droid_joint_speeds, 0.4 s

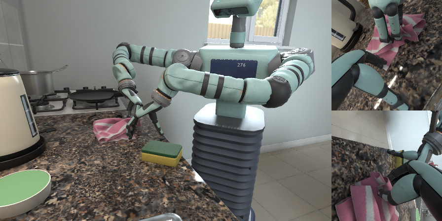R joints 47 98 -49 124 108 -34 -35, 457 -288 32, 39 -7 -92, 30 95 5, 2, tips 14 35 102, 18 50 104, 3 50 104. L joints 86 4 -59 66 -142 78 173, 494 -203 15, -2 5 -100, -49 87 6, 81, tips 13 10 103, 18 -89 104, 4 -90 105. Torso joints 222. Camera 1005 99 266, -87 -40 -28, -42 91 2

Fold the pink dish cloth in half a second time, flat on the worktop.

[0.05, 0.10, 0.09, -0.05, 0.33, -0.12, -0.15, 1.00, 0.000, 0.000, 0.000, 0.000, 0.000, 0.000, 0.002, -0.005, 0.000, 0.00, 0.00, 0.00, 0.00, 0.00, 0.00, 0.00, 0.00, 0.000, 0.000, 0.000, 0.000, 0.000, 0.000, 0.000, 0.000, 0.000, 0.000]
